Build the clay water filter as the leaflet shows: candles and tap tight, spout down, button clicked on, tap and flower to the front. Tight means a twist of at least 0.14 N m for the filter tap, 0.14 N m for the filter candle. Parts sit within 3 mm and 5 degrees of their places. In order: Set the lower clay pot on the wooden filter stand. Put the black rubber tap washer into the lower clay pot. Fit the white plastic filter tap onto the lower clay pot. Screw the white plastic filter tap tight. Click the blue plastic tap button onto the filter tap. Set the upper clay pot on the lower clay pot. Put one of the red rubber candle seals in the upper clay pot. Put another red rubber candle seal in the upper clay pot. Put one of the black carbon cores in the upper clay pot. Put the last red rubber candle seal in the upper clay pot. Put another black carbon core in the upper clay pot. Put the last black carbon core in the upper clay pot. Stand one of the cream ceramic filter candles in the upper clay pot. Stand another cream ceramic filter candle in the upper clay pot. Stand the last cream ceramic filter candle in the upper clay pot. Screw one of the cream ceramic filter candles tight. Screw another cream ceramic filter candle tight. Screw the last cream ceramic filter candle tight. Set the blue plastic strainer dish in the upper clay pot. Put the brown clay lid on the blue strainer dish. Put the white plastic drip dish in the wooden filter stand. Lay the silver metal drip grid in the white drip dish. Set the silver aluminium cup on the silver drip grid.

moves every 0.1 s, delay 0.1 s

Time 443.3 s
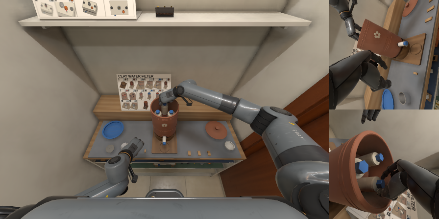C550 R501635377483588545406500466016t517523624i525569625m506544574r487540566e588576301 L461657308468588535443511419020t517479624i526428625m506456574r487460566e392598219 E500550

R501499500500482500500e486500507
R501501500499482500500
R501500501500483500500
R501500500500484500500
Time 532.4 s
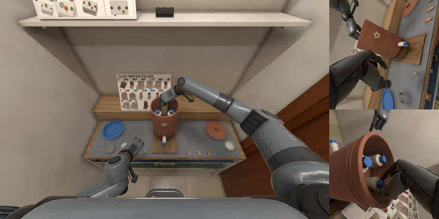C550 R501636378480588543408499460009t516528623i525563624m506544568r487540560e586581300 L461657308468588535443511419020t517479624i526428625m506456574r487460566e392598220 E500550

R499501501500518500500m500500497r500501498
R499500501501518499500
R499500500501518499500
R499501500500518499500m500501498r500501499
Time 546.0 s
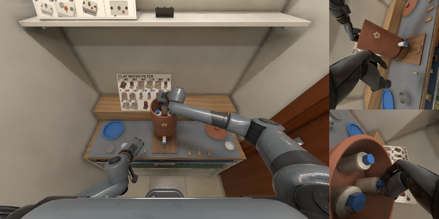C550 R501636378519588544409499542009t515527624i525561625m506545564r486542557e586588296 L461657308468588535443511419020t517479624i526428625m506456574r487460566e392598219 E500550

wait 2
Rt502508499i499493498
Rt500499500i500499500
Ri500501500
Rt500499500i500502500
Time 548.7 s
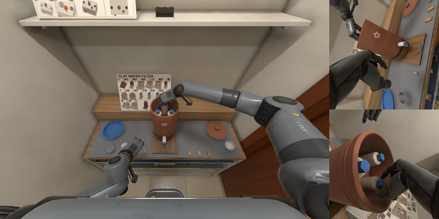C550 R501636378482588545407499463017t517523624i526570626m506544575r487540566e586570304 L461656308468588535443511419020t517479624i526428625m506456574r487460566e391598219 E500550

R500500501500482500500
R501500500500484500500
R501500500500488499500e486498506
R501500500500492499500
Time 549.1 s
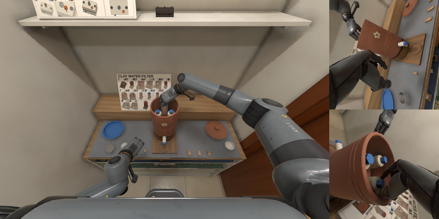C550 R501636378471588538419499441017t517523624i526570626m506544575r487540566e580572306 L461656308468588535443511419020t517479624i526428625m506456574r487460566e392598219 E500550

R500500500
hold
hold
Rt500506500i499493500
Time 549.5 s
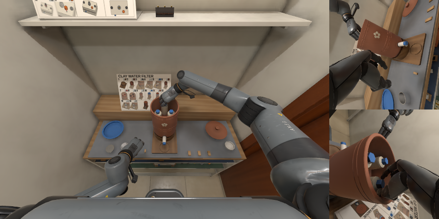C550 R501636378470588537422500437017t517523624i526570626m506544575r487540566e578571307 L461656308468588535443511419020t517479624i526428625m506456574r487460566e392598219 E500550

hold
Rt500506499i499492499
Rt500501499i499492499
Rt501506499i500493498
Rt501511497i499488496m500500497r500500497
Rt502517496i499485494
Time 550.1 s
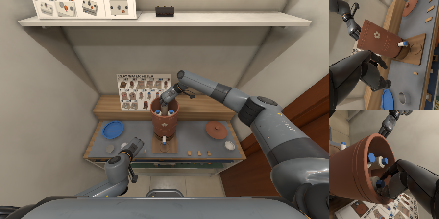C550 R501636378470588537422500437010t516526624i525563626m506544575r487540566e578572307 L461656308468588535443511419020t517479624i526428625m506456574r487460566e392598219 E500550

Rm500500497r500500497
Ri499484495m500500497r500500497
Rm500500497r500500497
R500500500500502500500m500500497r500500497
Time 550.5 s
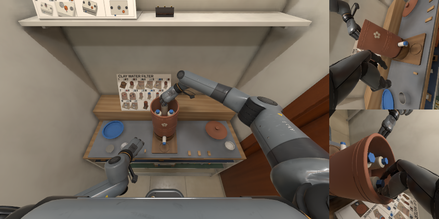C550 R501636378470588537422499437009t516528624i525563625m506544570r487540562e578572307 L461656308468588535443511419020t517479624i526428625m506456574r487460566e392598219 E500550

R500500500500507500500
R500500500501512500500m500500497r500501497
R500500500501515499500
R499500500500517499500
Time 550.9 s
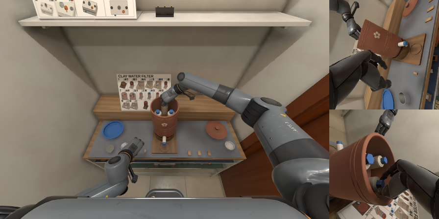C550 R501636378475588541414499448009t516528624i525562626m506544567r487541559e584571305 L461656308468588535443511419020t517479624i526428625m506456574r487460566e392598219 E500550

R499500500500518500500m500500497r500501498e514489497
R499500500501518500500
R499500500501518500500
R500500501500518500500
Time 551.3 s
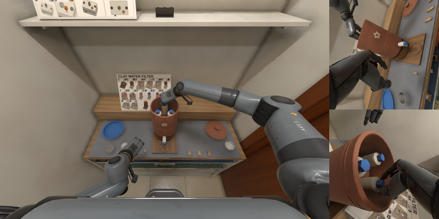C550 R501636378487588546404499473009t516528624i525562626m506544564r487542557e589566304 L461656308468588535443511419020t517479624i526428625m506456574r487460566e392598219 E500550

R500500501500518500500
R499500500500518499500
R498500500500518500500
R498500500501518500500
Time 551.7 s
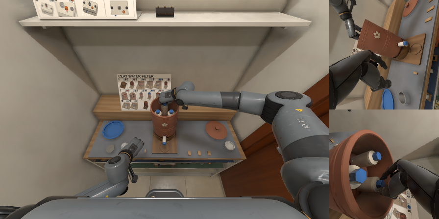C550 R501636378500588547400500500009t516528624i525562626m506544564r486542556e591566303 L461656308468588535443511419020t517479624i526428625m506456574r487460566e392598219 E500550

R498500500501518500500
R498500500500518500500
R498500500500518500500
R498500501500516499500
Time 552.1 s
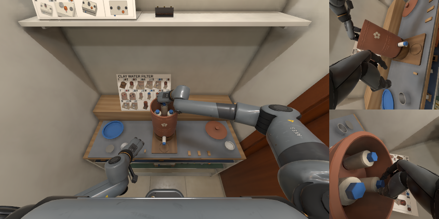C550 R500636378512588546404499527009t515527624i525562625m506544564r486542556e589578299 L461656308468588535443511419020t517479624i526428625m506456574r487460566e391598219 E500550

R499500500500513499500
R499500500501509500500
hold
hold
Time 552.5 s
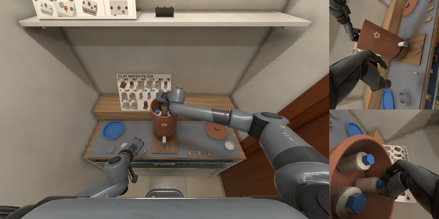C550 R500636378519588544410499543009t515527624i525561625m506544564r486542556e587582298 L461656308468588535443511419020t517479624i526428625m506456574r487460566e392598219 E500550

hold
R500500500499500499500t502508498i499493497
Rt500501500i500499500
Rt500499500i500501500
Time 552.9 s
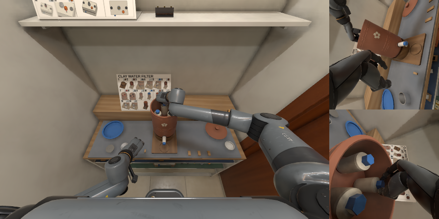C550 R500636378520588543409499543010t515526624i525561625m506544564r486542556e587582298 L461656308468588535443511419020t517479624i526428625m506456574r487460566e391598219 E500550

Rt500499500i500502500
Rt500498500i500502500
Rt500498500i500503500
Rt502495500i501507500m500499504r500499504
Rt502497500m500500506r500499505
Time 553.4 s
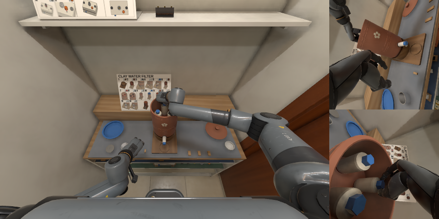C550 R500636378520588543410500543014t514523624i525565625m506544564r486542556e587582298 L461656308468588535443511419020t517479624i526428625m506456574r487460566e392598219 E500550

Rt502500500i500504500m500501507r500500506
Rm500500506r500499506
R500499500500498500500t501502500m500500505r500499505
R501499500500493500500
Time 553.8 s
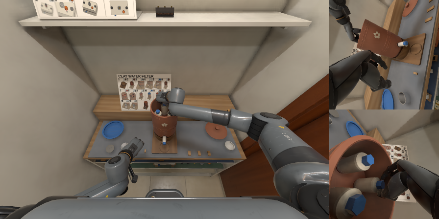C550 R500636378520588543409500542018t516522624i526570625m506544572r487541564e587582299 L461656308468588535443511419020t517479624i526428625m506456574r487460566e392598219 E500550

R501500499500488500500m500500502
R501500499500485500500r500500501e508480505
R502500500500483500500
R501500500500482500500
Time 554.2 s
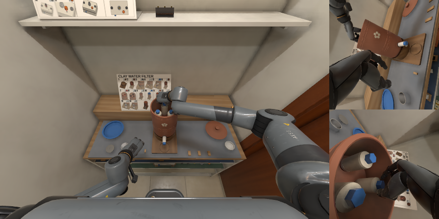C550 R501636378512588547403500524017t517523624i526570625m506544574r487540566e590574301 L461656308468588535443511419020t517479624i526428625m506456574r487460566e392598219 E500550

R501500499499482500500
R501500499499482500500
R502500501500482500500
R503500502500483500500e493484507
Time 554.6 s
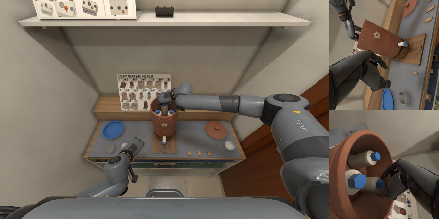C550 R501636378498588548400500496017t517523624i526570625m506544575r487540567e589560305 L461656308468588535443511419020t517479624i526428625m506456574r487460566e392598219 E500550

R501499500499483500500
R500500497499481500500
R501499499499481500500
R501500499499481500500
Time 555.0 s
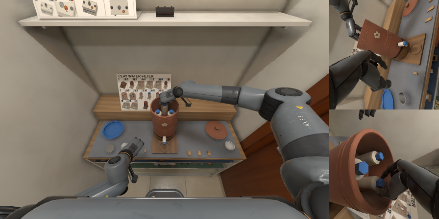C550 R501636378485588546405500470017t517523624i526570625m506544575r487540567e587565305 L461656308468588535443511419020t517479624i526428625m506456574r487460566e392598219 E500550

R500500500500482500500
R500501501500482500500
R500501500500484500500
R500500500500488500500
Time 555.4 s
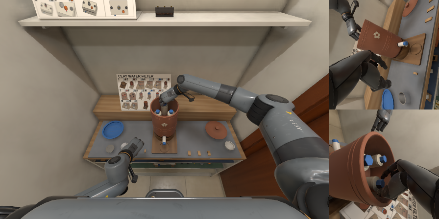C550 R501636379473588540417499445017t517523624i526570625m506544575r487540567e581570306 L461656308468588535443511419020t517479624i526428625m506456574r487460566e392598219 E500550

R501499500500492500500
hold
hold
R500500500
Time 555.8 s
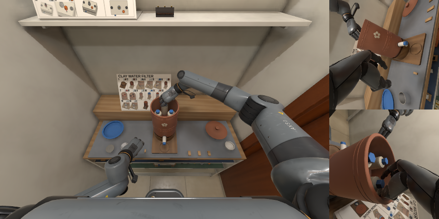C550 R501636378469588537422499437017t517523624i526570625m506544575r487540567e579570307 L461656308468588535443511419020t517479624i526428625m506456574r487460566e392598219 E500550

Rt500506500i499493500
hold
Rt500506499i499493499
Rt500501499i499492499
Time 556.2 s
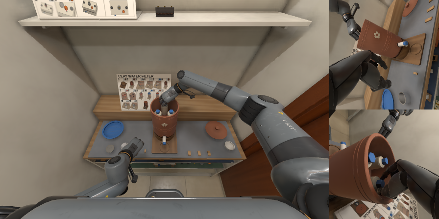C550 R501636378469588537422499437011t517526624i525563626m506544575r487540567e578570307 L461656308468588535443511419020t517479624i526428625m506456574r487460566e392598219 E500550

Rt500506498i499493498
Rt501512497i499488496m500500497r500500497
Rt502517496i499485494
Rm500500497r500500497
Rm500500497r500500497
Rm500500497r500500497
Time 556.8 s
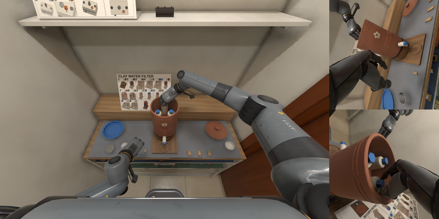C550 R501636378469588537422499437009t517528624i525563625m506544571r487540563e578570307 L461656308468588535443511419020t517479624i526428625m506456574r487460566e392598219 E500550

R500500500500502500500m500500497r500500497e502495500
R500500500500507500500e508494499
R499500500500512499500t502515496m500500497r500500497e513495497
R499500500500515499500
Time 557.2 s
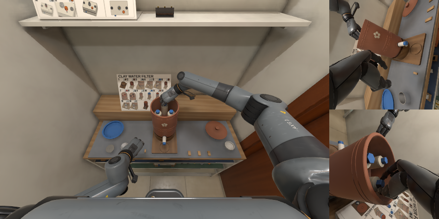C550 R501636379473588540416499445009t516528624i525562625m506544568r487540560e582568307 L461656308468588535443511419020t517479624i526428625m506456574r487460566e392598219 E500550

R499500500500517500500
R499500500500518500500m500500497r500501498
R499500500501518500500
R499500500501518500500
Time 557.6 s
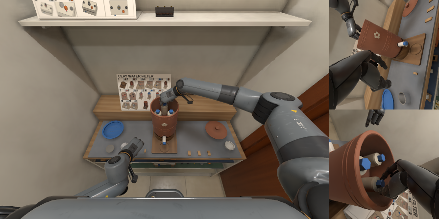C550 R501636378485588545405499470009t516528624i525562625m506544564r487541557e587564305 L461656308468588535443511419020t517479624i526428625m506456574r487460566e391598219 E500550

R499500501500518500500m500501499r500502499e501473504
R500500501500517499500e499476504
R499500500500515500500e503496499
R498500500500516500500e507520493
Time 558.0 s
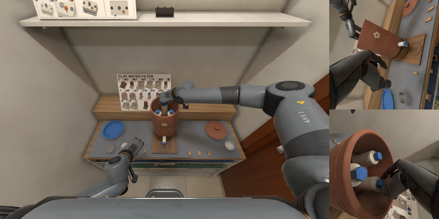C550 R501636378497588548400500495009t516528624i525562625m506545563r486543556e589557306 L461656308468588535443511419020t517479624i526428625m506456574r487460566e392598219 E500550

R498500500500518500500
R498500500500518500500
R498499500501518500500
R498499500501519500500
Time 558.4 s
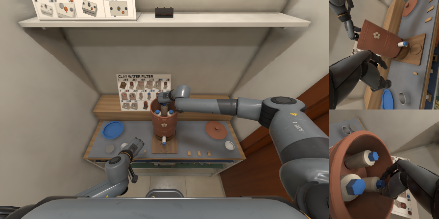C550 R500636378510588546402500521009t515528624i525562625m506545563r486543556e590571302 L461657308468588535443511419020t517479624i526428625m506456574r487460566e391598219 E500550

R498499500500518500500
R498499500500514500500
R499499500501510500500
R499499500t505516496
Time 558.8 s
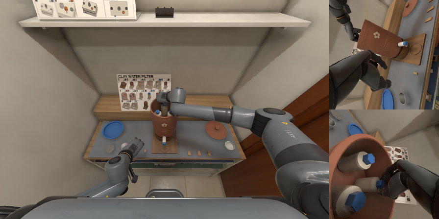C550 R500637378519588544409499542009t515527624i525561625m506545563r486543556e588579299 L461657308468588535443511419020t517479624i526428625m506456574r487460566e392598219 E500550

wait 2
Rt503510497i499491497
Rt501502500i500498500
Rt500499500i500501500
Rt500499500i500502500
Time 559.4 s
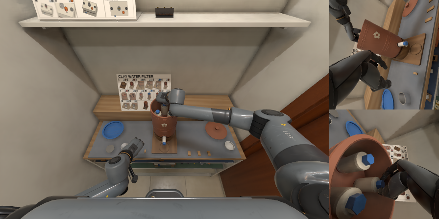C550 R500636378519588544409499542011t515526624i525562625m506545563r486543556e588579299 L461657308468588535443511419020t517479624i526428625m506456574r487460566e392598219 E500550

Rt500499500i500502500
Rt500499500i500503500
Rt501497500i501505500m500499503r500499503
Rt502498499m500499507r500499505
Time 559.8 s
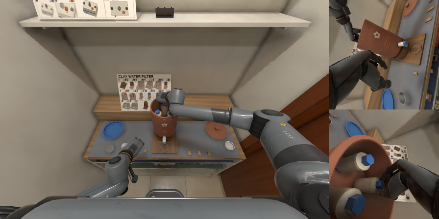C550 R500636378520588544409499542015t515524624i525565625m506545563r486543556e588579300 L461657308468588535443511419020t517479624i526428625m506456574r487460566e392598219 E500550

Rm500499508r500499505
Rt501501500i500502500m500499507r500499505
R500500500500499500500m500500505r500499505
R501500500500495500500r500499504
